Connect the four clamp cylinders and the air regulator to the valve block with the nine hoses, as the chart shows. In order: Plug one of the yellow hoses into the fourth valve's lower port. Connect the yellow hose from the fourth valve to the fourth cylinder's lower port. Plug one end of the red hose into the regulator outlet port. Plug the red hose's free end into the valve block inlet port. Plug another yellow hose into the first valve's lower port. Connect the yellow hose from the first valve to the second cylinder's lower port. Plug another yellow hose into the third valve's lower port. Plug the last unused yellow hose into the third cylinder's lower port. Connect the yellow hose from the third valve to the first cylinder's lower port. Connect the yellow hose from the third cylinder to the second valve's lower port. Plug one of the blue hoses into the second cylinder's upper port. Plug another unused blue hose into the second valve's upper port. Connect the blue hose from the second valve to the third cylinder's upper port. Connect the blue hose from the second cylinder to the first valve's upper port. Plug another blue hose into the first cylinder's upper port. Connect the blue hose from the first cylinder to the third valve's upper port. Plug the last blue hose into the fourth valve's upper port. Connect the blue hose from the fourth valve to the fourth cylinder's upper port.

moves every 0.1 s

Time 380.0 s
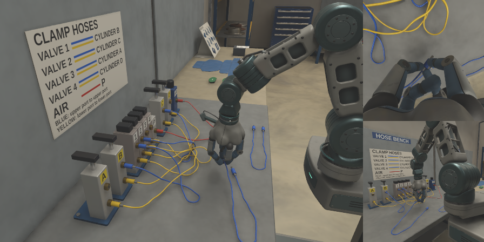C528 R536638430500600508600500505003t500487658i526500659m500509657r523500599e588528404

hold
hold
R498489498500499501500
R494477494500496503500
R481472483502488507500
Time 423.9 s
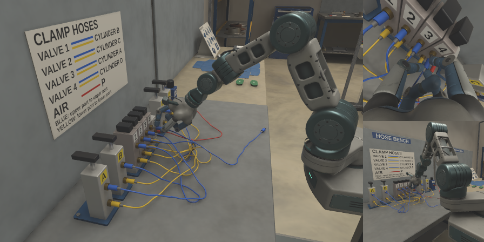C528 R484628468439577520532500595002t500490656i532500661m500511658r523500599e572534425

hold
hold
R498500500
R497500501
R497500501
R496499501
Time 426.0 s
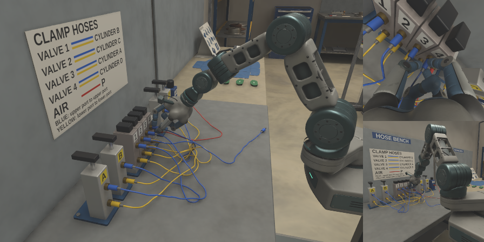C528 R481628469439577520532500595006t500483662i526500660m500509657r523500599e570535426

Rt500508495m500486492
Rt500508494
Rt500505497m500499500
Rt500509494m500498499
Rt500513492m500496498
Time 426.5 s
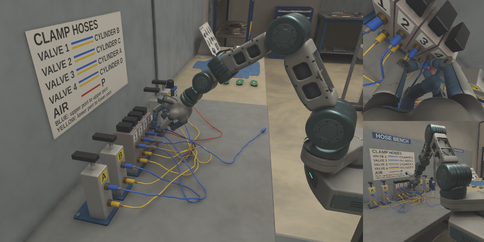C528 R480628469439577520532500595007t500485659i525500659m500511658r523500599e569535426

R492501501t500516490m500493497
R495501501t500519489m500489494
R499501499t500521489m500487493
R502501499t500519490
R505501498
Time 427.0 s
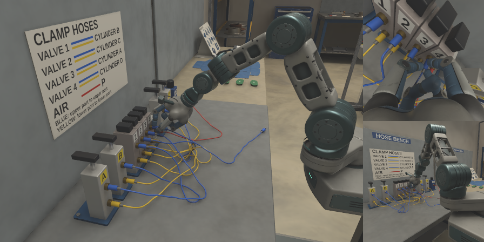C528 R481628469439576520532500595004t500489657i527500660m500512658r523500599e570535426

R505501498t500502500m500493497
Rm500489495
Rt500497502m500487493
Rm500486492
Rt500501499m500486492
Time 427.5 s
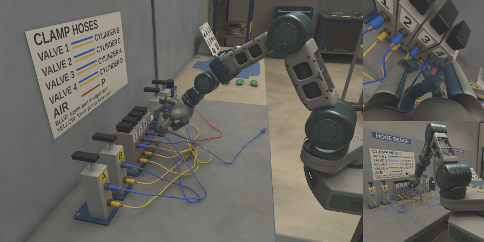C528 R482628469439576520532500595004t500485659i528500661m500508657r523500599e571535426

Rt500492500i499500500m500506500
Rt500491498i499500500
Rt500491498i499500500
Rt500497500i499500500m500506500
Rt500502501m500505500
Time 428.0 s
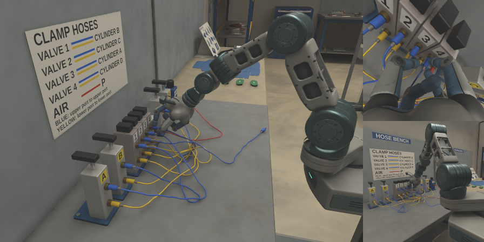C528 R482628469439577520532500595021t500476658i529500661m500516657r523500599e571535426

Rm500503500
Rt500503501
R500500500
hold
hold
R508490498
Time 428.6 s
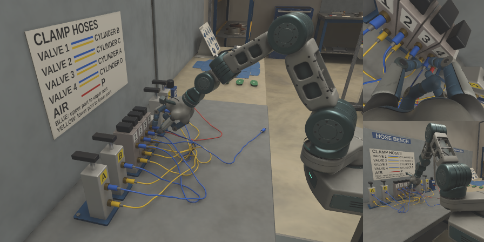C528 R482628469439577520532500595019t500480659i529500662m500518657r523500599e571535426

R518479498499502499500
R535474504493508498500
R550479511486516496500t500502499m500500501
R558488518482523495500
R560495521481526494500t500502499
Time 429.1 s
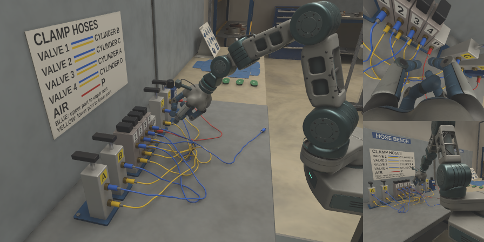C528 R502618472446582519551513585018t500481658i528500661m500518657r523500599e584527421

R560500523481529494500t500501499
R560502525481530493500
R560504524483531492500
R560506524484532492500
R559507524486532492500
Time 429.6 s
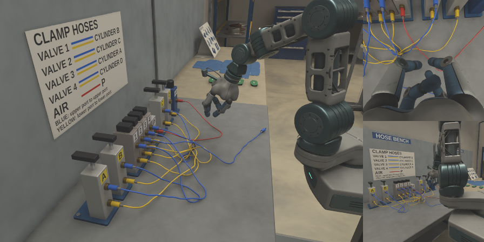C528 R533620483465593515588526540017t500482658i528500661m500518658r523500599e591525421

R560509525487533492500
R559511525488533491500
R559513524490533491500
R559514524492533491500
R559516524493533490500
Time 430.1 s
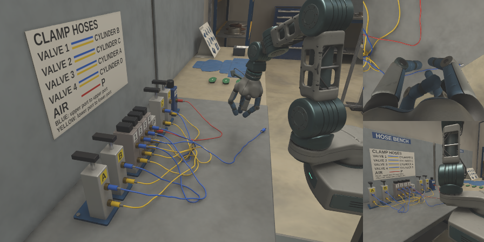C528 R565626495487599510597515479017t500482658i528500661m500518658r523500599e592525429

R557519524495533490500
R553523522497531490500
R541527516498524492500
R526529510499515495500e500511525
R512525505500507497500
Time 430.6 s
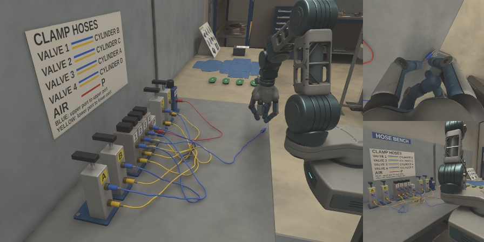C528 R589638505504600505578500437017t500482658i528500661m500518658r523500599e592529445

R504518501
R500510501
hold
hold
hold
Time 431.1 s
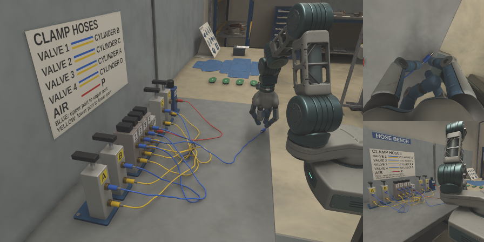C528 R590643505505600506576500436017t500482658i528500661m500518658r523500599e591530448

hold
Ri506500499
hold
Ri506500499
Ri506500499
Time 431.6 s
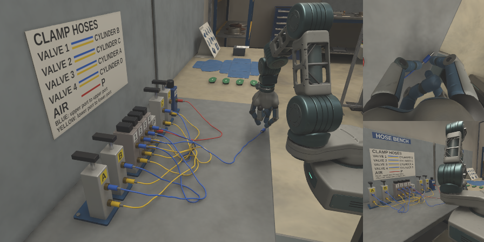C528 R590643505505600506577500436017t500482658i534500660m500518658r523500599e591530448

Ri506500499
Ri506500499
Ri505500498
Ri502500498
hold
hold
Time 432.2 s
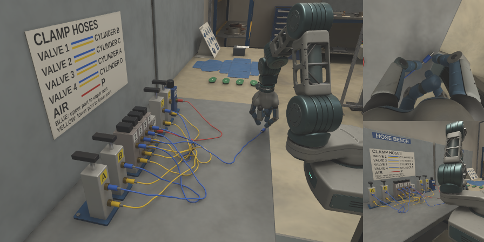C528 R590643505505600506577500436017t500482658i541500658m500518658r523500599e591530448

R500505500501499500500
R500511500501498500500
R500516500
R500517501500499500500
R500514501
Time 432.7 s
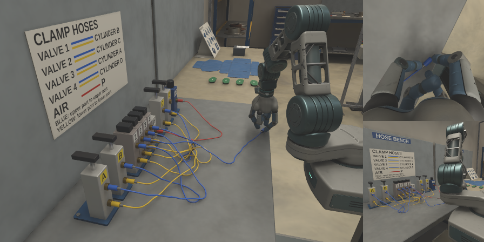C528 R590649505505600506578500437017t500482658i541500658m500518658r523500599e591532451

R500509500
R500505500
R500503500
hold
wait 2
Rt500506500m500494500
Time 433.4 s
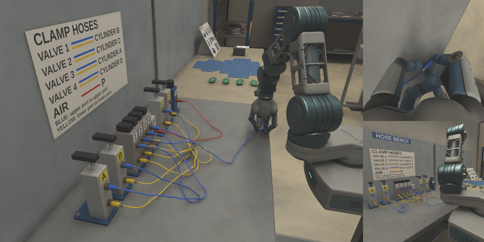C528 R590652506505600507578500437017t500482658i541500657m500518658r523500599e591533453

hold
Rt500505500m500493500
Rm500494499
Rt500502500m500493498
Rt500504499m500490495
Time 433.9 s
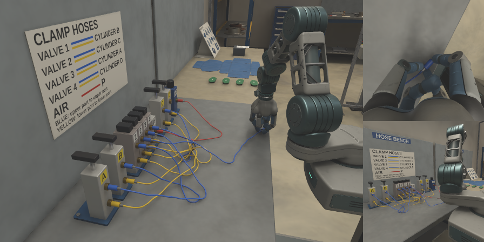C528 R590652506506600507578500437005t500487658i541500657m500511658r523500599e591533453

Rt500505498m500487493
Rt500506497i499500501m500487493
Rt500507496m500487493
Rt500508495
hold
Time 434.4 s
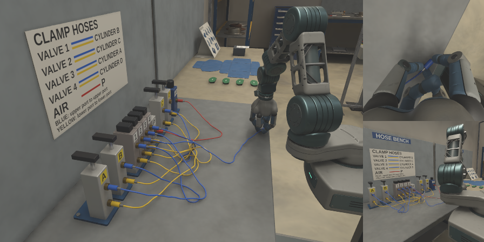C528 R590652506506600507578500437003t500488658i541500658m500510658r523500599e591533453

hold
hold
Rt500501500i500500499m500496497
R500500500t500502500m500494496
R500497500i500500498m500493495
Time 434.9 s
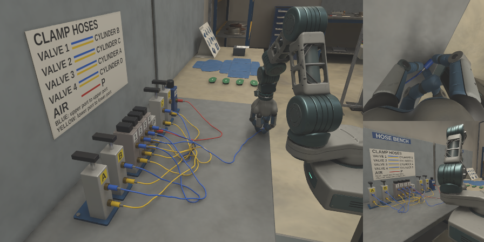C528 R590652505505600507578500437004t500486659i541500657m500510657r523500599e591533453

R500492500t500505499m500490495
R500480500t500507497i501500500m500489494
R500470500t500509495i500500501m500488494
R500471500
R500479500
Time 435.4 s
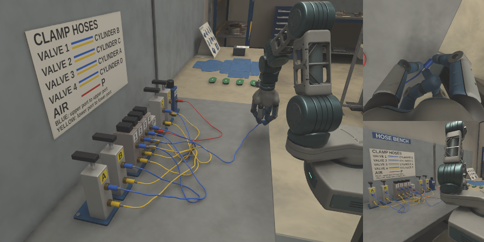C528 R590640505505600507578500437002t500487658i541500657m500509657r523500599e591529446

R500489500t500503498m500498499
Rt500504497m500497498
Rt500505497m500495498
Rt500507496m500492496
Rt500507497m500489496
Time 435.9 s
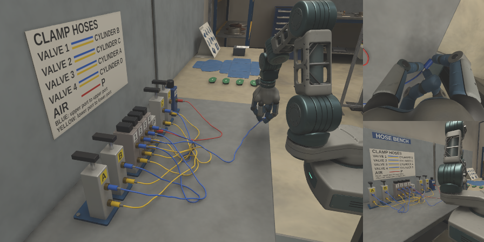C528 R590638505505600507578500437003t500488657i541500657m500510657r523500599e592529445

Rt500508497i494500502m500488494
Rm500487493
Rt500509498i494500502
Rt500509497i493500501
Ri492500500m500487492
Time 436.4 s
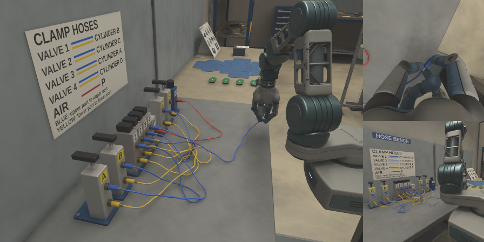C528 R590638505505600507578500437003t500488659i535500660m500510658r523500599e592529445

Rt500509494i493500499
hold
hold
hold
hold
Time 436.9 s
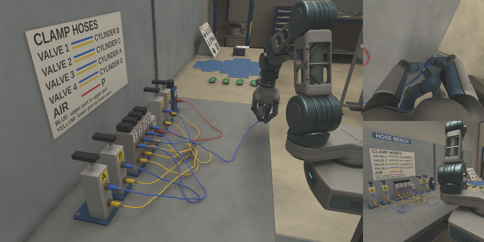C528 R590638505505600507578500437002t500489658i531500659m500510658r523500599e592529445

R492494502500493502500
R482489505501485505500
R471486509502476508500
R462486511503469510500
R457486512505465511500
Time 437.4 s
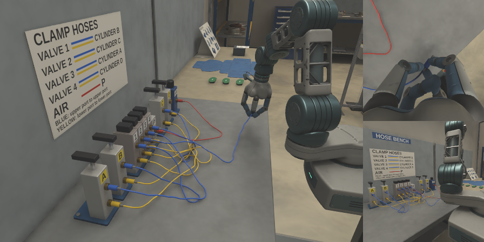C528 R576632509490599509595512471002t500489658i531500659m500510658r523500599e592528444

R456486512507464511500
R456488512509465511500
R456489512511465511500
R455491512513466511500
R455491512515466511500
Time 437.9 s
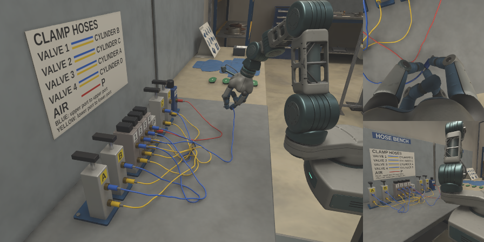C528 R552626515465593513589528536002t500489658i531500659m500510658r523500599e591529448

R456493512516467511500
R456494513518468511500e496510515
R455496513520469510500e494512515
R454497512522470510500e493513517
R452499513523471509500e490516519
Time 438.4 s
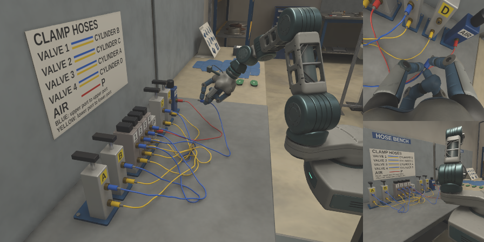C528 R527623522442580517548517586002t500489658i531500659m500510658r523500599e588534456

R451502514523474509500e488519522
R455506512518481507500
R462509510511489504500
R474509507505496502500
R483508504
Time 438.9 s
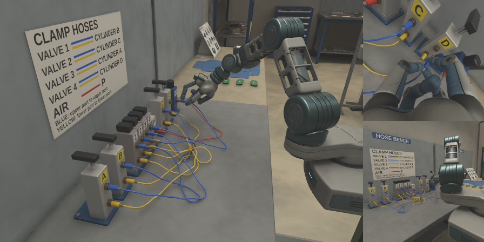C528 R508627527432571518525500597002t500489658i531500659m500510658r523500599e581542465

R492504502
R497502501
hold
hold
hold
R495499502499500494500
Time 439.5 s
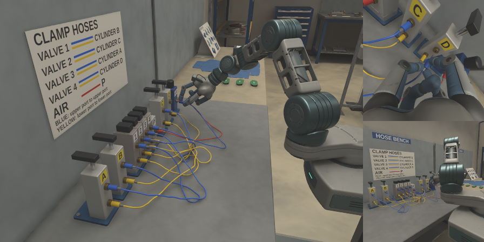C528 R507628528432571518526500597002t500489658i531500659m500510658r523500599e580543466

R490498503497500489500
R489498503497500489500
R494499503498501492500
hold
R499499500500500499500
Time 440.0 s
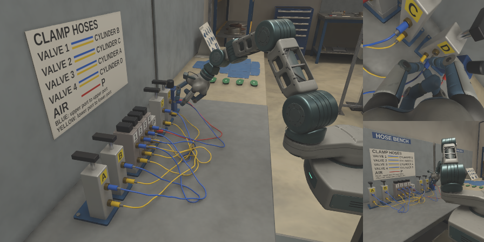C528 R503627529443581516526500597002t500489658i531500659m500510658r523500599e575543466

hold
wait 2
R499500500
R498500501
R497501501
R497501501
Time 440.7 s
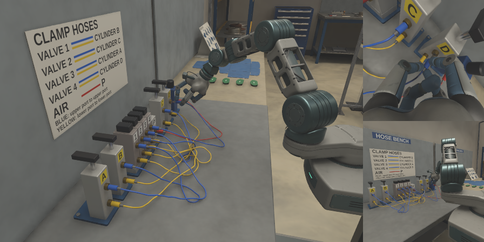C528 R502627529443581515526500597002t500489658i531500659m500510658r523500599e574544466

R496500501
R497499501
R497500501
R497500501
hold
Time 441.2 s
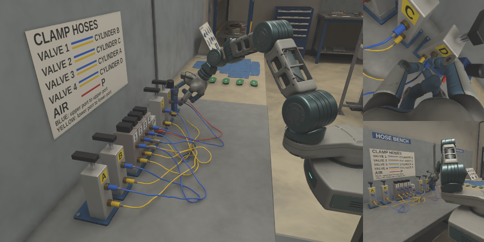C528 R501627530443581515526500597002t500489658i531500659m500510658r523500599e573544467

hold
hold
R498500500
R497500500
R497500501
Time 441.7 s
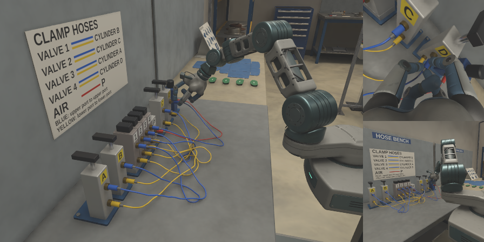C528 R500627530443581515526500597002t500489658i530500659m500510658r523500599e573544467

R496499501
R496499501
R495500501
hold
hold
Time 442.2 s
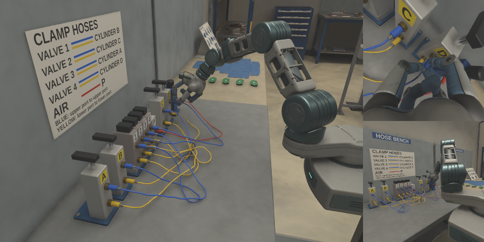C528 R499628530443581515526500597002t500489657i530500659m500510658r523500599e572545468

hold
Rt500502500m500494496
Rt500504500m500490494
Rt500506500m500488493
Rt500509498m500486492
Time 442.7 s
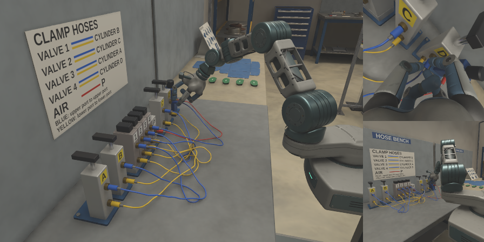C528 R499628530443581515526500597003t500488660i530500659m500510657r523500599e572545468

R498499500500500500500t500510496i498500500
Rt500512493i496500500
hold
hold
R499500501t500501498m500493497
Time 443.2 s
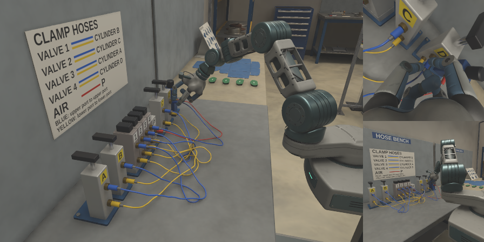C528 R499627530443581515526500597002t500489659i529500660m500511657r523500599e572545468

Rt500502497m500489494
Rt500504495m500486492
Rt500507494m500486492
Rt500510494m500486492
R499500500t500513495
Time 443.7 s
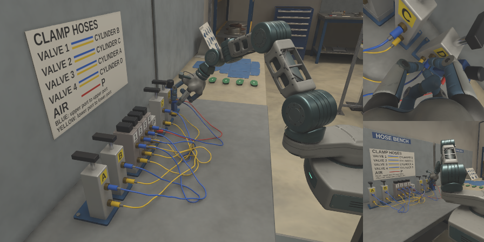C528 R499627530443581515526500597003t500487657i529500660m500509656r523500599e572545468

R498500500
R496499501
R494499502t500503499m500495497
R493499502t500504499m500491495
R491500502t500506498m500487493
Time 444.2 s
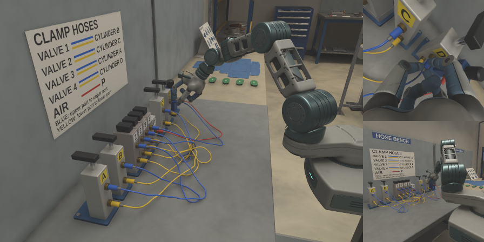C528 R498627530444581515526500597003t500488658i528500660m500510657r523500599e572545468

R490500502t500509498
R490500503t500511496m500486492
R489500503t500513495
hold
R491499502t500502497m500491496
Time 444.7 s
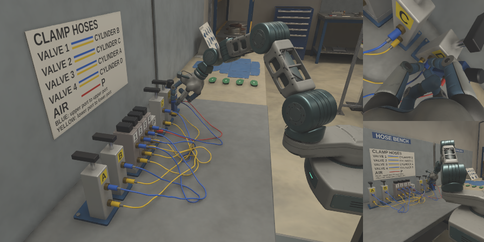C528 R497627530444581515526500597002t500490659i528500659m500511657r523500599e571546469

Rt500501496m500487493
Rt500499497m500486492
Rt500504495m500486492
Rt500508496m500486492
R492500501t500512496
R493500500
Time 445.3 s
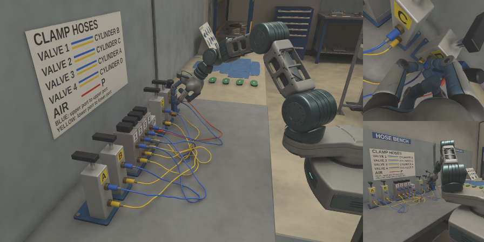C528 R497627531444581515526500597003t500487657i527500659m500509656r523500599e571546469

R497500500t500504501m500495498
R500500499t500506500m500491496
R502500498t500508499m500487493
R503500498t500510496
R503500499t500511494i497500500
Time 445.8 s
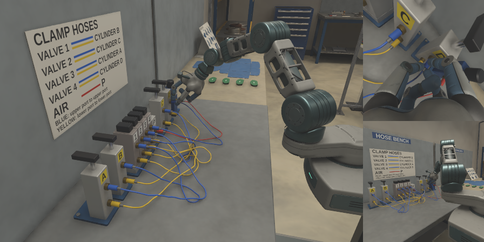C528 R497627530443581515526500597003t500489660i527500659m500511658r523500599e572545468

Rt500510493i496500500
hold
hold
Rt500493500i500500499m500502499
Rt500491499i500500499m500506500
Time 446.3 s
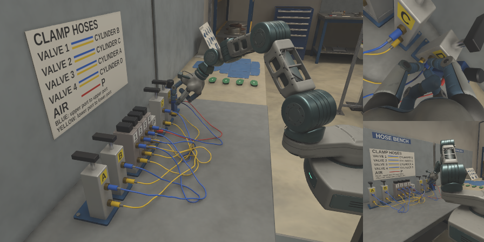C528 R498627530443581515526500597007t500487658i527500660m500513658r523500599e572545468

Rt500491499m500506500
Rt500493500i499500500m500506500
Rt500498501m500501500
Rt500501501m500499500
hold
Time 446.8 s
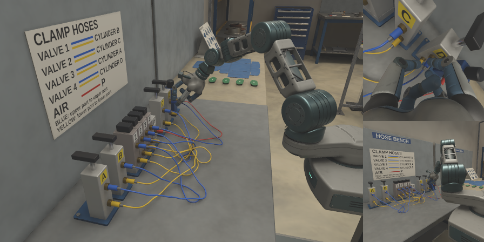C528 R498627530443581515526500597018t500480658i526500660m500517658r523500599e572545468

Rm500498500
Rt500501500
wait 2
R509491498
R518481495
R527467493m500501500
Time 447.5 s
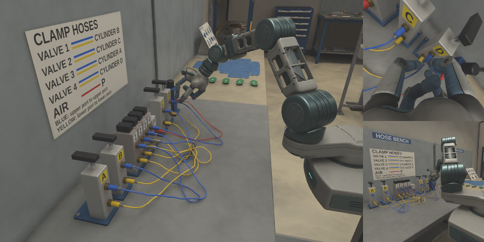C528 R503622529443581516526500597015t500481658i526500660m500516658r523500599e575542466

R533458491
R537454490499500497500m500502500
R540456489498500494500
R544462488496499490500
R546467488496499487500
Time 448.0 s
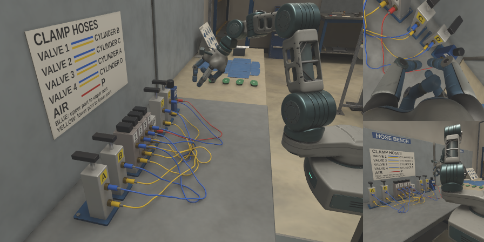C528 R524600523451586513526500597017t500481658i526500660m500518658r523500599e585531454

R542474490496500487500
R534481491496500489500
R524487494497500492500t500501499
R516491497498500495500
R508496498499500497500
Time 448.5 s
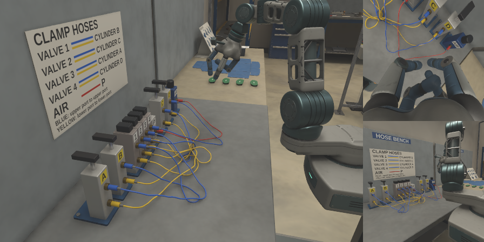C528 R539592519464593510526500597016t500482657i526500660m500518658r523500599e589527450

hold
hold
hold
hold
Rt500488500i505500498m500514500r463500552
Rt500475501i517500498m500525500r443500556
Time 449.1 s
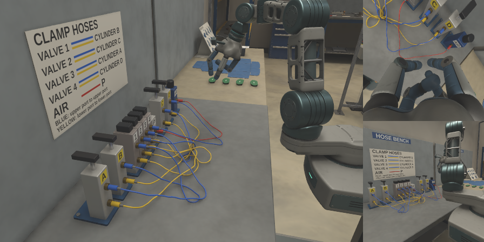C528 R539592519464593510526500597022t500480657i527500659m500521658r520500612e589527450

Rt500471500i526500498m500529499r430500545
Rt500469501i534500499m500532500r437500518
Rt500465500i534500500m500539499r447500505
Rt500459500i540500500m500543500r453500501
Rt500469499i531500499m500533499r466500499
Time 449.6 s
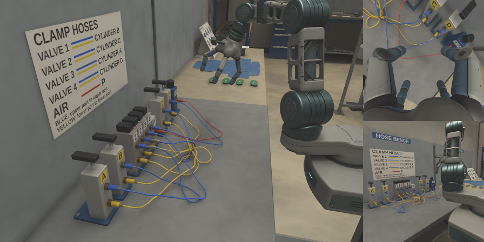C528 R539592519464593510526500597131t500424659i574500659m500574659r427500659e589527450

hold
Rt500494499i508500499m500507499r492500499
hold
Rm500501500
hold
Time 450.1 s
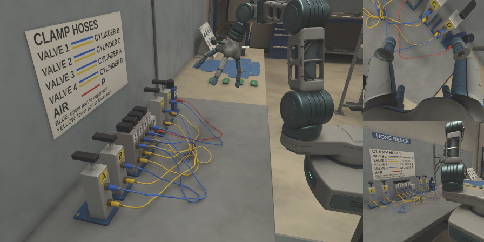C528 R539592519464593510526500597160t500406658i593500658m500593658r407500657e589527450

hold
hold
hold
hold
hold
